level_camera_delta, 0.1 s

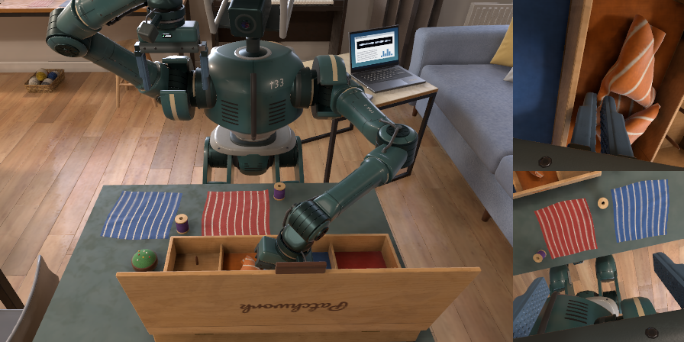R -167 354 745, 0 100 0, -100 0 -2, 110. L 21 714 509, -38 93 -1, -93 -38 -1, 7. Base. Camera 746, 0 62 79, 100 0 0

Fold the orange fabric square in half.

R500500500 L502503500500499492499 B500500500
